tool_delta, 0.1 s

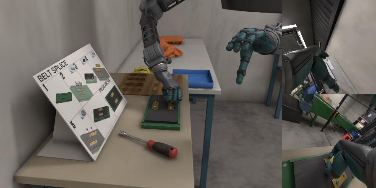R 114 456 954, -2 100 -8, 55 -6 -83, 4, tips 17 33 106, 18 61 108, 6 43 74, -10 40 66. L 223 179 588, -54 57 -61, 38 82 42, 96, tips 15 12 123, 21 -106 124, 4 -106 125, -13 -107 122. Base. Camera 479, -1 39 92, 100 2 0

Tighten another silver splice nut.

R500502499499500454501t500500500i500500500m500500500r500500500 L500500500t500500500i500500500m500500500 B500500500
